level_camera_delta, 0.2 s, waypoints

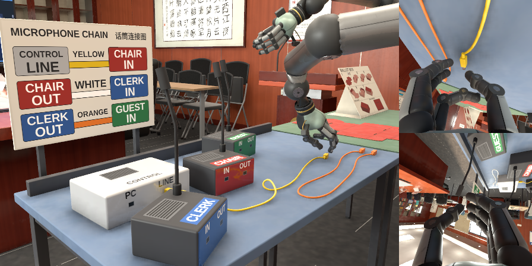R 205 -22 1266, -79 60 -10, 31 25 -92, 4, tips 0 -12 145, 23 10 147, 0 10 147, -23 10 147. L 414 310 1168, 48 85 23, -75 26 61, 28, tips 0 8 144, 23 -31 147, 0 -37 147, -23 19 112. Base. Camera 1135, 0 22 97, 100 0 0

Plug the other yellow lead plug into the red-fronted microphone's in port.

R500500500t500500500i500500500m500500500r500500500 L500500500500500500498t500497498i500493500m500500500r500500500 B500500500
